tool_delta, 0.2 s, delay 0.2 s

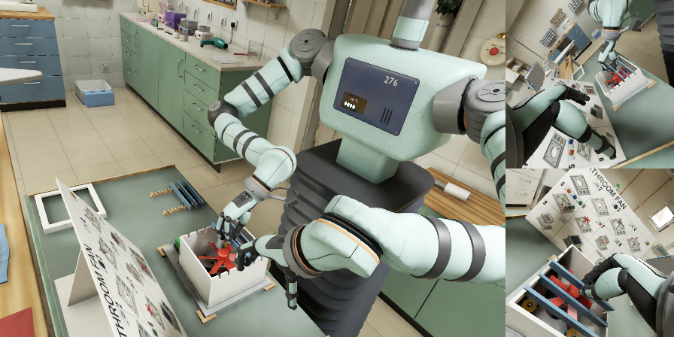R 22 530 575, -6 99 -9, -84 -10 -53, 0, tips 12 33 105, 18 44 105, 4 47 105. L 80 407 353, 0 100 1, 72 0 -70, 81, tips 13 10 103, 18 -89 104, 3 -90 105. Base. Camera 1512, 7 51 86, 99 -14 0

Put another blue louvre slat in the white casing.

R500501501505496505500t502511496i499492497m500497499 L500500500 B500500500
